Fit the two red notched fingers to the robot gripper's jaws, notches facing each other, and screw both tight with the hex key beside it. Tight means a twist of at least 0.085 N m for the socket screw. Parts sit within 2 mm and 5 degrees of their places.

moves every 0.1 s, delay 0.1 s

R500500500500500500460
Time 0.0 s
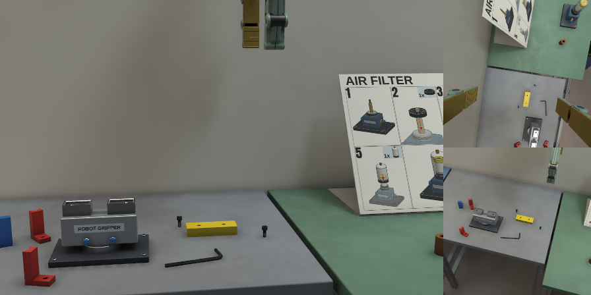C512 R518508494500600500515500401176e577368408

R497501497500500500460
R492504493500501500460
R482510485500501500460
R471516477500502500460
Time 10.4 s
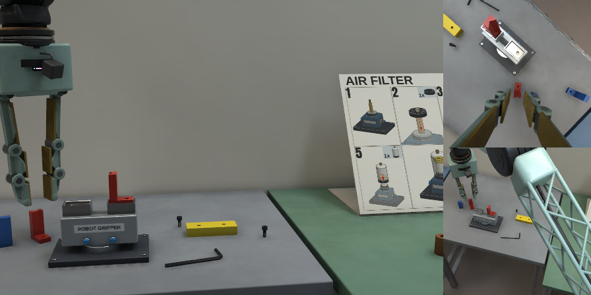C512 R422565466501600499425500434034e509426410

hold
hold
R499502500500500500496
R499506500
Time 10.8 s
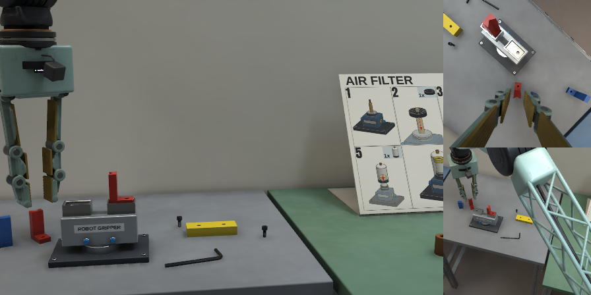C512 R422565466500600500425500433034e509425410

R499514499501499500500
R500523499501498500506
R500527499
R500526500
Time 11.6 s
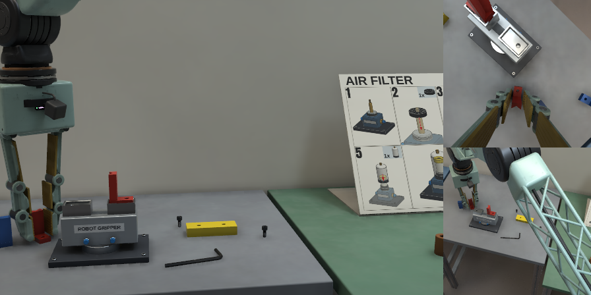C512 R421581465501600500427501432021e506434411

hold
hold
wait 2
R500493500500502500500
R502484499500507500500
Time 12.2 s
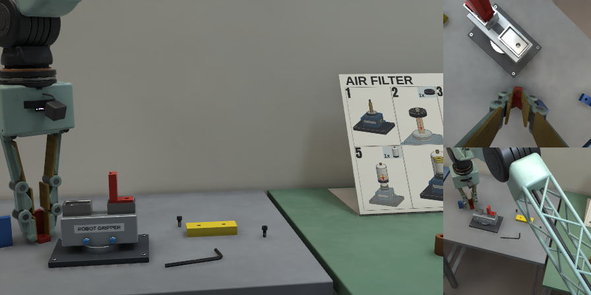C512 R421580466501600500426501433019e506433411

R506476497500519500500
R509474495500531500500
R510475495499538500500
R509477494499540499500
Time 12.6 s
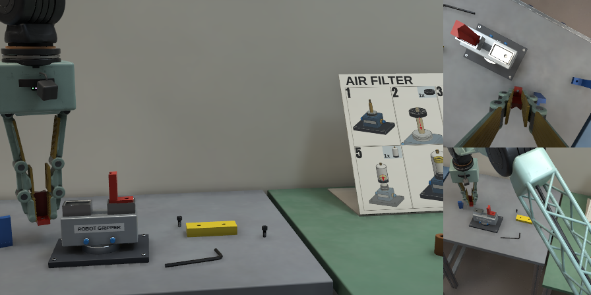C512 R424570464499600501408500462019e509426409

R508480494499540499500
R507482493499540499500
R508482493499540499500
R510484492499540499500
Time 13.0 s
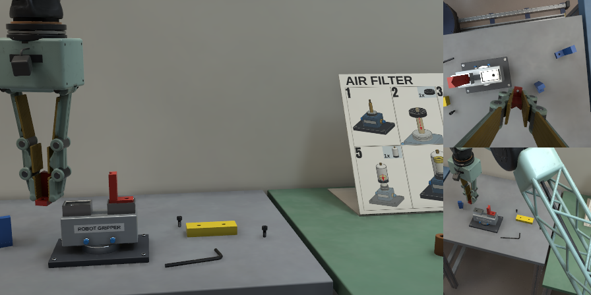C512 R428562461499600500402499522019e513417407

R512486491499540500500
R515487491500540500500
R517490490500540499500
R518493487499539499500
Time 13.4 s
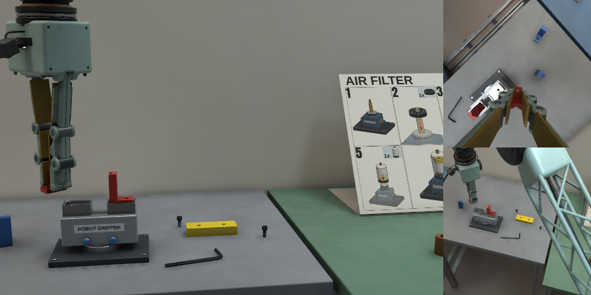C512 R433556457499600500433499574019e517409403

R519496485499537499500
R522499484499534499500
R519502487499525499500
R513506491499512499500
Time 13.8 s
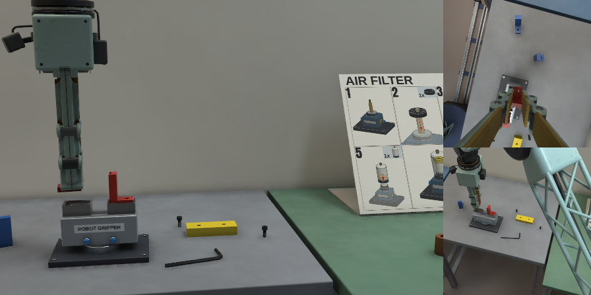C512 R443555450498600501484499599019e523399399

R506507496
R502504499
hold
hold
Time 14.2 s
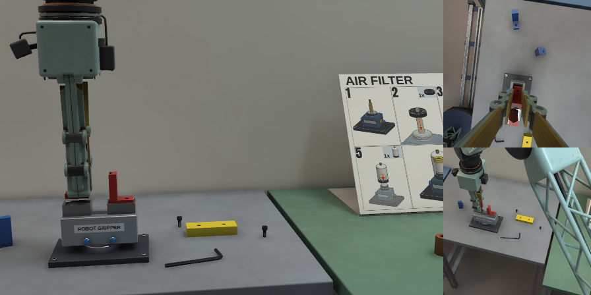C512 R444557449500600500486500599019e523400399

hold
R500502499
R499505499
R499507499
R499506499
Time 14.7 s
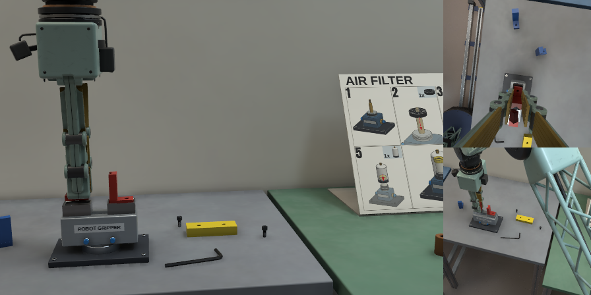C512 R444558449500600500486500599019e523400400

R500504499
R500504500
R500504500
hold
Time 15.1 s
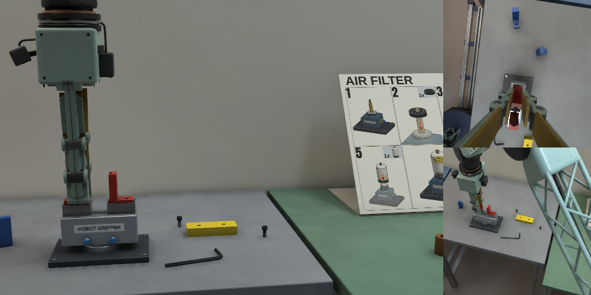C512 R444560449499600500486500599019e522401400

R500501500
hold
hold
R500501500500501500520
hold
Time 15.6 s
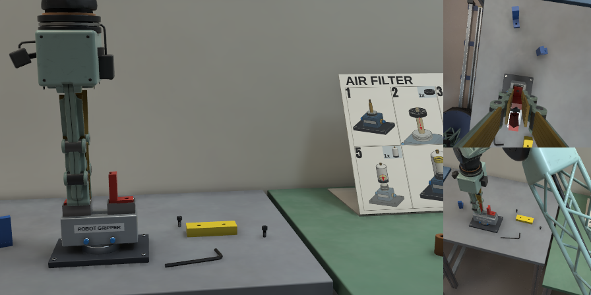C512 R444560449500600500486500599019e522401400

hold
hold
R500500500
hold
R501496500
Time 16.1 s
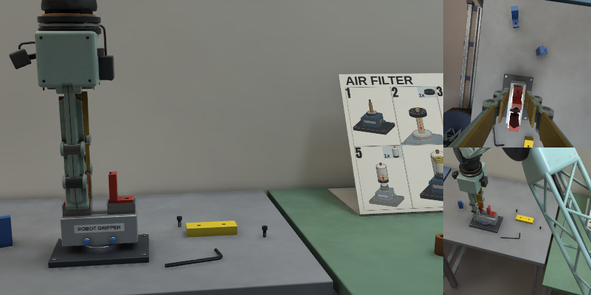C512 R444560449500600500487500599040e522402400

R501488501
R504475502
R510461503500502500500
R523460504500505500500
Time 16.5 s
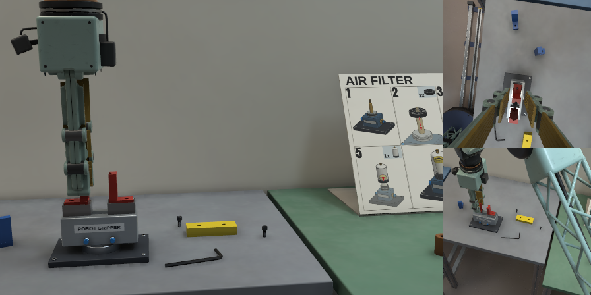C512 R446550450499600500488500599040e526396398

R540474508500508500500
R551490511499511499500
R556497511499513499500
R556499511499514499490
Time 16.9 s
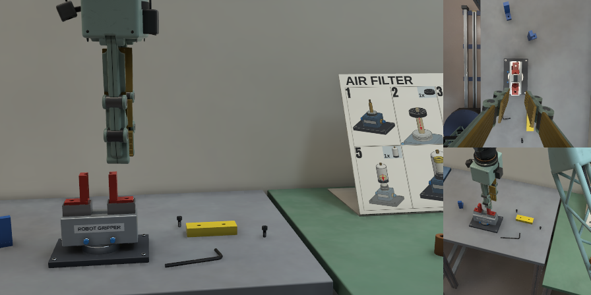C512 R466543453498600500504500600040e540384398

R556501511499515499500
R556501512499516498500
R555499513500516498500
R555498514500516498500
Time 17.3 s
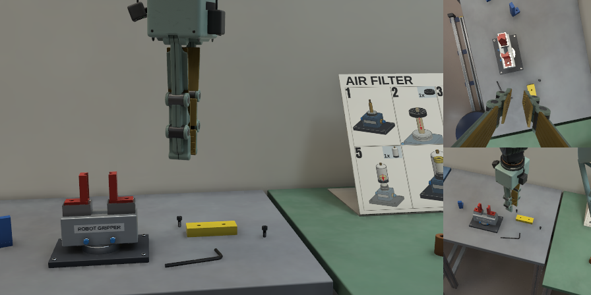C512 R487543458497600500524501597030e551378401

R557499514499516498500
R556505514499515498500
R552514513500514497500
R539528509500513497500
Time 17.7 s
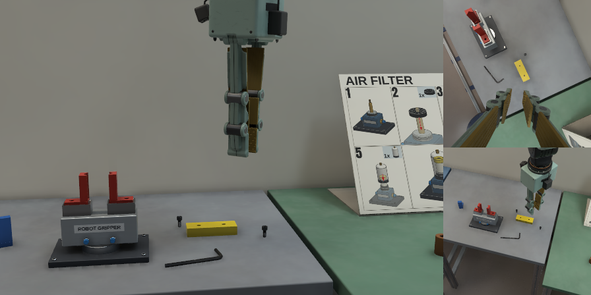C512 R512544464497600500546502589030e564372404

R521545505500512498500
R507553503500509498500
R500551501501506498500
R499539499501503499500
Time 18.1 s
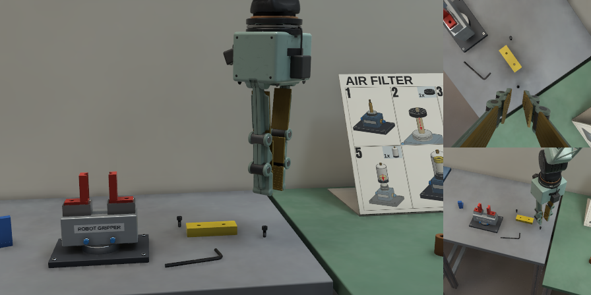C512 R520563466498600499559502581030e563379414

R499525499
R500513500
hold
hold
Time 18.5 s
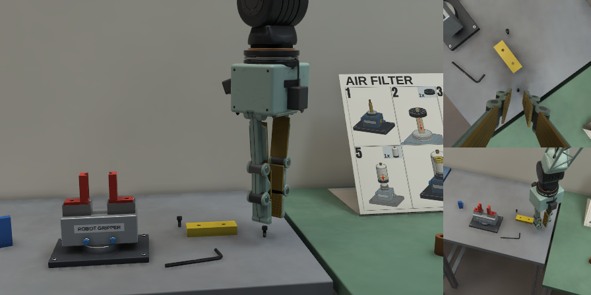C512 R520573465499600499561501580030e557386420

hold
hold
R500502501500500500496
R500504501
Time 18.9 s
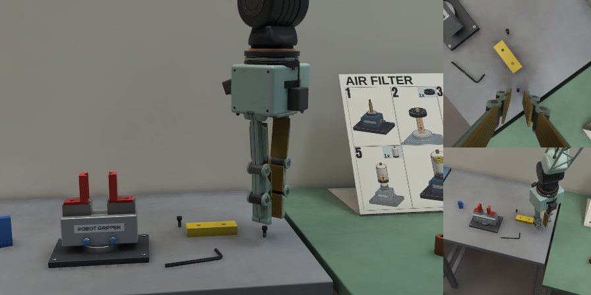C512 R520573466499600500560501580030e557386420

R500508502
R500511501
R500511501
R500508500501500500500
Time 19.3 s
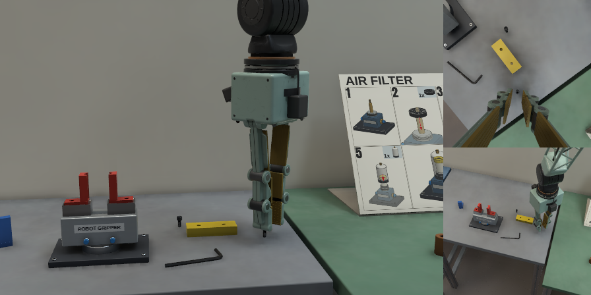C512 R520577466499600500561501580026e556389423

R500504500501500500474
hold
hold
hold
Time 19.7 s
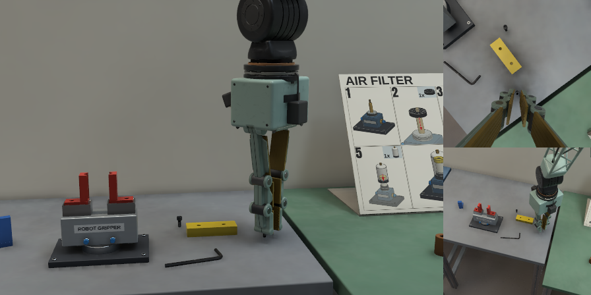C512 R520578466499600500560500580010e555390423

hold
hold
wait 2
R498493500
R494484499500498500500
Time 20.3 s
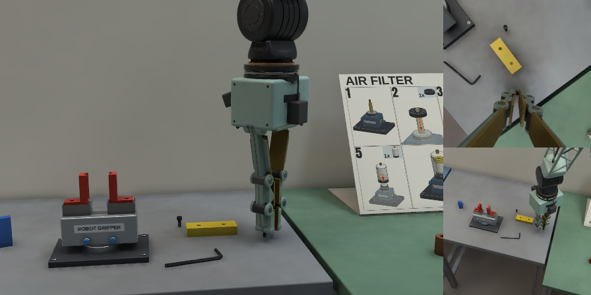C512 R520578466499600500561500580009e555390423

R479477495500492499500
R463475491499486499500
R451477488499480499500
R448480487499476500500
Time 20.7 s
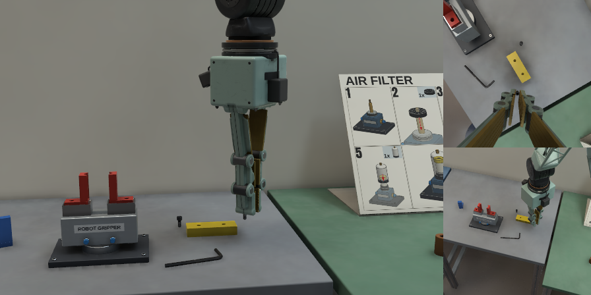C512 R506567463500600500544500590009e551386414

R445482485499474501500
R445482483499473501500
R445482483499474502500
R447481485499477502500
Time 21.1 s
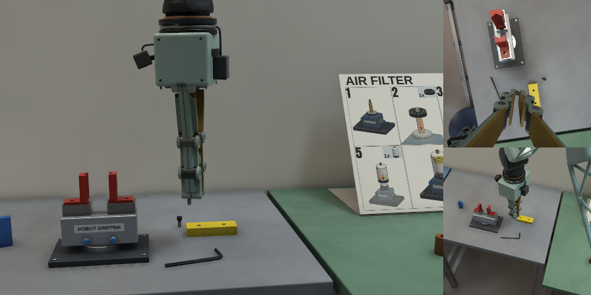C512 R482559456501600500506500600009e541387405

R453483487499482502500
R461488489500488501500
R474496494500494502500
R485502497
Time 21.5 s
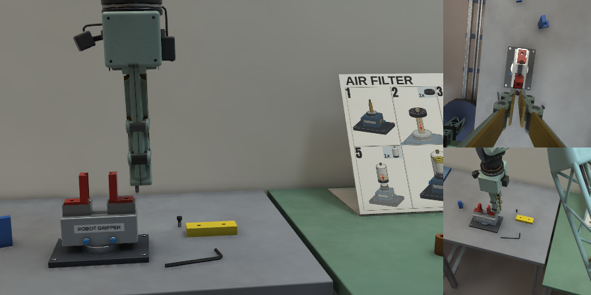C512 R466553452501600500487500599009e536389401

R495504499
hold
hold
hold
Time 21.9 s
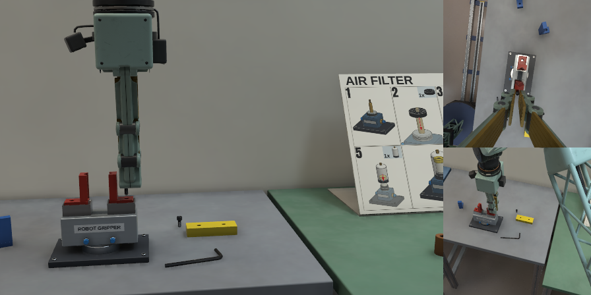C512 R464554451500600499486501599009e534390401

hold
R500502501
R501503501
R501504501
R500504500
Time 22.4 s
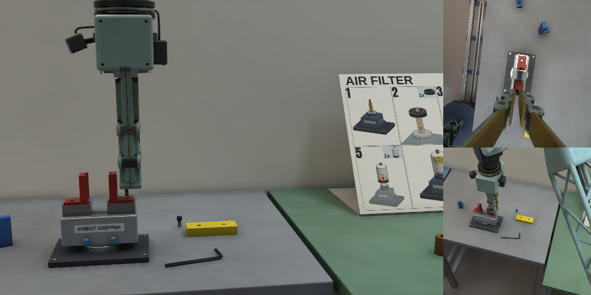C512 R464555452500600499486501599009e534390401

R500505500
R500505500
R500504500
R500504500
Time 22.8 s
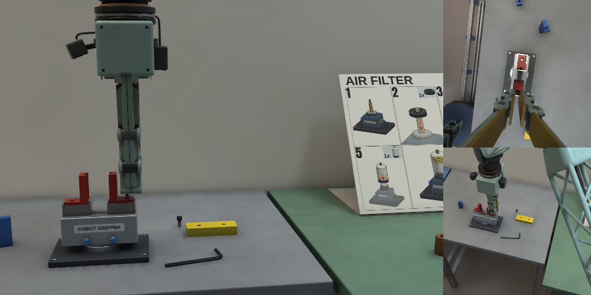C512 R464557452500600499486501599009e533391402

R500503500
R501503500
R500500500500500500500
hold
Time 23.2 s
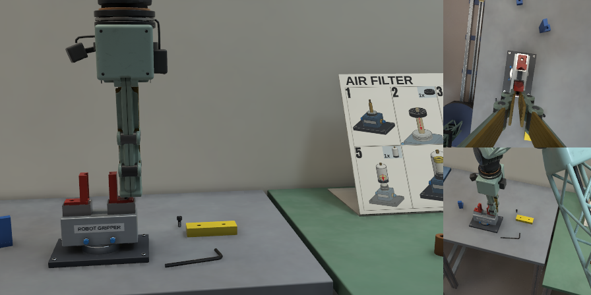C512 R464558452499600499487500599008e533392402

hold
hold
hold
R500500500500500500519
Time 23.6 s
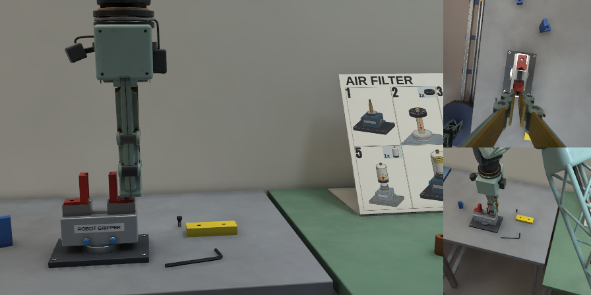C512 R464558452500600499486501599008e533392402

hold
hold
hold
R500499500
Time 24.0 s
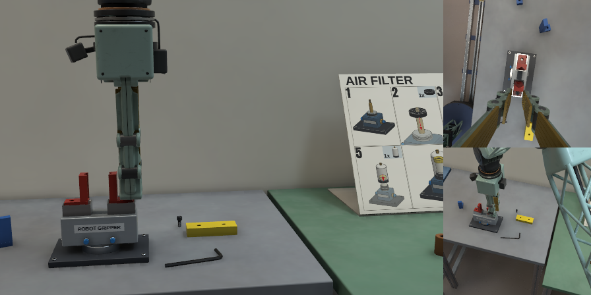C512 R464558452500600499486501599028e533392402

R500494500
R501489502500501500500
R507490514500505500500
R514497527500510500505
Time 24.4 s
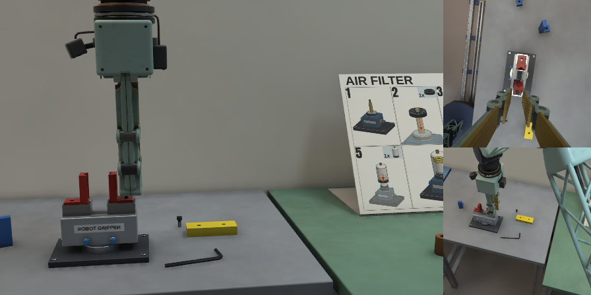C512 R464556452500600499487501599028e534391401

R518510535499517500500
R519520537500522500500
R519525538501524500500
R519525536501522500497
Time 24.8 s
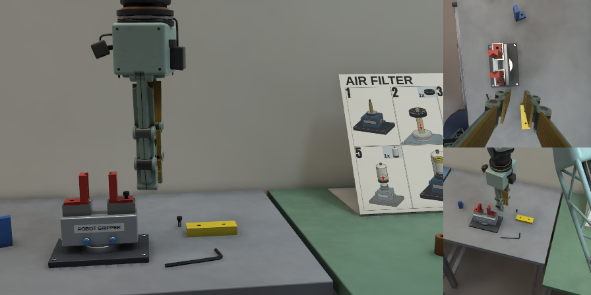C512 R471559465500600499511501599033e537394410

R515523532501517500500
R510522525501511500500
R506518515502506500500
R503513506
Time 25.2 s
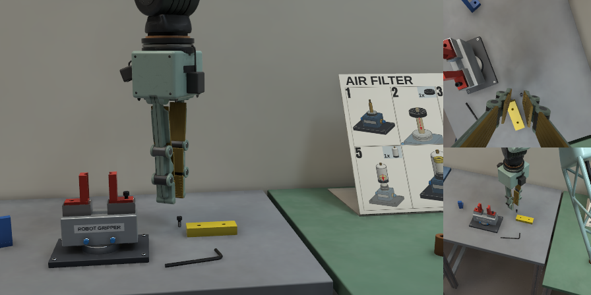C512 R478569479500600498536502593030e538402422

hold
R500501500
hold
hold
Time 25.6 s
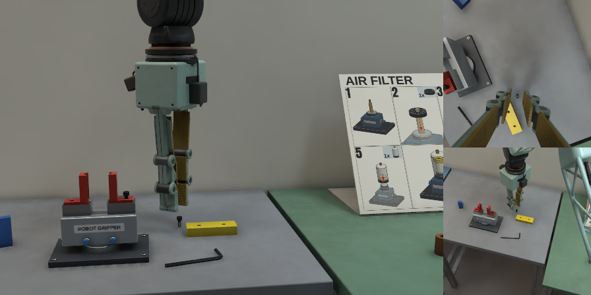C512 R478572481499600499538501592030e537404423

R500501500500500500496
R499503500
R499506501
R499510501
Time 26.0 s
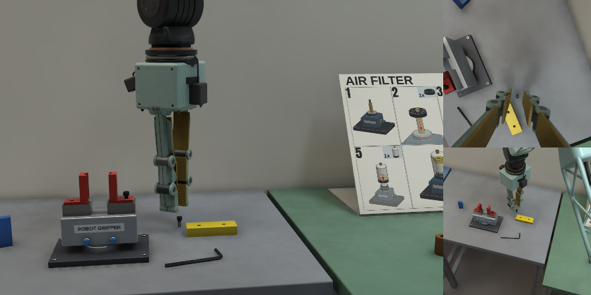C512 R478573481499600500538501593026e537405423

R499513502500499500500
R499511501
R500507501500500500474
R500502500
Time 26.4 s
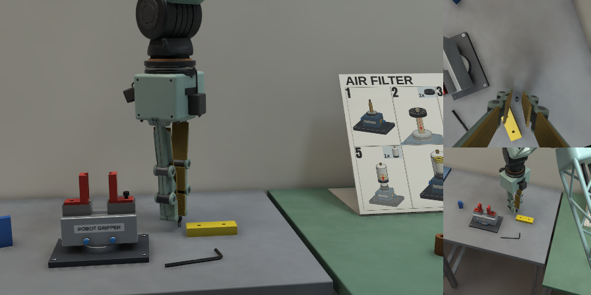C512 R478578481500600499537501593026e535408425

hold
hold
hold
hold
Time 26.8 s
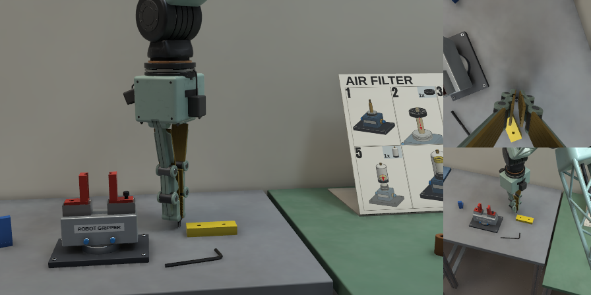C512 R478578481500600499537501593008e535408425

R500492500
R501482499
R502464499500497500500
R502450500500494500500
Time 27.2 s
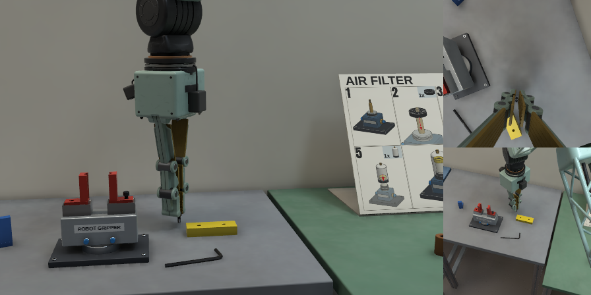C512 R478575481500600500537501593008e536406424

R501442499500492499500
R497443497499490499500
R487450488499488499500
R475460478499488499500
